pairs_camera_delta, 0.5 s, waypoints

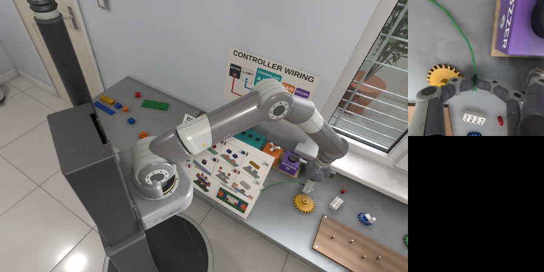R 472 229 1131, -6 69 72, 55 -58 60, 3, tips 0 -17 158, 30 113 166, 0 10 161, -30 113 166. Base. Camera 992, 5 -68 -73

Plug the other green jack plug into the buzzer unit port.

position x=-6 y=-6 z=-21 rotation rx=-0.4 ry=-0.2 rz=+0.3 grip=-3 thumb thumb_x=+0 thumb_y=+18 thumb_z=-11 index index_x=+0 index_y=-10 index_z=+7 middle middle_x=+0 middle_y=-27 middle_z=-20 ring ring_x=+0 ring_y=-15 ring_z=+9 | base forward=+0 left=+0 turn_left=+0.0
